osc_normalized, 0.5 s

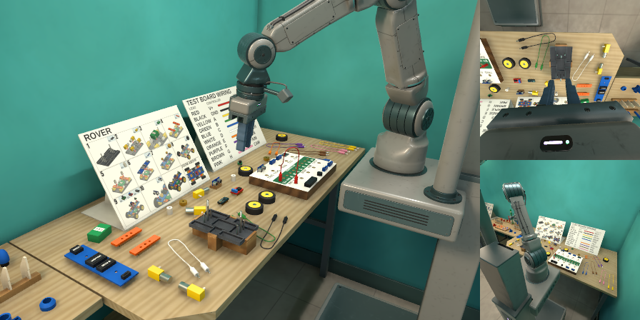R 366 415 295, 11 0 -99, -9 100 -1, 21. Base. Camera -73 1168 609, 47 -80 -38, -85 -52 2

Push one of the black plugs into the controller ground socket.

[-0.111, -0.413, 0.059, -0.032, 0.122, 0.560, 0.61, 0.000, 0.000, 0.000]
